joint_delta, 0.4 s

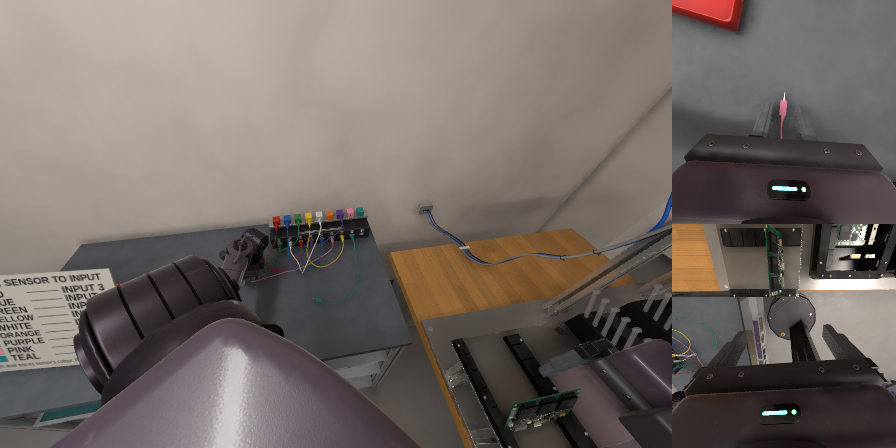R joints 148 46 -115 137 -74 39 -149, 324 -157 1248, 0 0 -100, -56 -83 0, 110. L joints -12 17 46 83 -26 -92 130, 220 601 854, -33 19 -93, 51 86 0, 30. Torso joints 879. Base. Head 42 45. Camera 114 56 1592, 52 47 -71, 67 -74 0

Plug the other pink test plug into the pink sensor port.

L497509478471513528507500 B500500500
